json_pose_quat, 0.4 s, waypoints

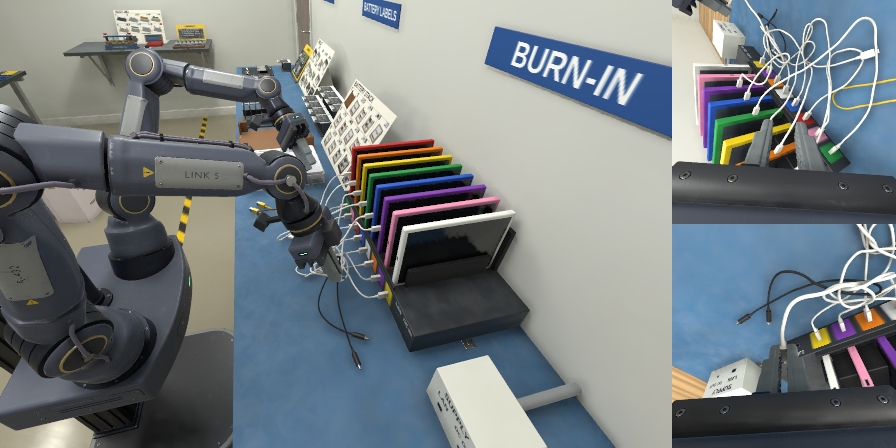R 532 -204 157, 36 -17 -92, 43 90 0, 6. L 547 148 204, 34 -71 -62, -26 56 -79, 24. Base. Camera 432 -585 607, 20 74 -64, 97 -24 1
{"right": {"position": [0.532, -0.204, 0.157], "rotation": [0.200, 0.213, 0.955, -0.046], "gripper": 0.006}, "left": {"position": [0.547, 0.148, 0.204], "rotation": [0.095, -0.197, 0.877, -0.428], "gripper": 0.024}, "base": [0.000, 0.000, 0.000]}

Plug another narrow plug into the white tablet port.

{"right": {"position": [0.581, -0.199, 0.171], "rotation": [0.208, 0.080, 0.975, -0.017], "gripper": 0.004}, "left": {"position": [0.556, 0.104, 0.206], "rotation": [0.088, -0.185, 0.880, -0.429]}}
